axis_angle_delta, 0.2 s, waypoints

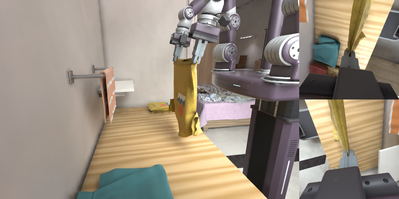R 374 -123 1191, 24 5 -97, 97 0 24, 3. L 372 120 1192, 24 -6 -97, -97 0 -24, 3. Base. Camera 636 711 1212, -13 -96 -26, -99 15 -3

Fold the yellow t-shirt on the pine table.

right position: 0.0 0.0 0.0; rotation: -0.13 -0.98 -0.12 0.1; gripper: 0.0
left position: 0.0 0.0 0.0; rotation: -0.14 -0.99 0.01 0.1; gripper: 0.2
base: 0.0 0.0 0.0
